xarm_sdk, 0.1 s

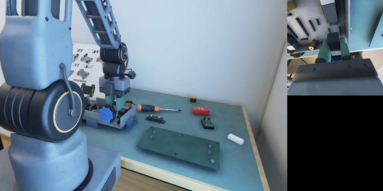R 364 -10 95, 0 0 -100, -12 -99 0, 26. Base. Camera -190 -256 362, 91 23 -35, 26 -97 3
arm.set_servo_cartesian([363.7, -9.8, 94.6, -180.0, -0.1, -7.0])
arm.set_gripper_position(232)
base.move(0.0, 0.0, 0.0)

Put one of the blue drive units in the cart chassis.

arm.set_servo_cartesian([364.0, -10.7, 89.5, -180.0, -0.1, -7.0])
arm.set_gripper_position(0)
base.move(0.2, 0.0, 0.0)
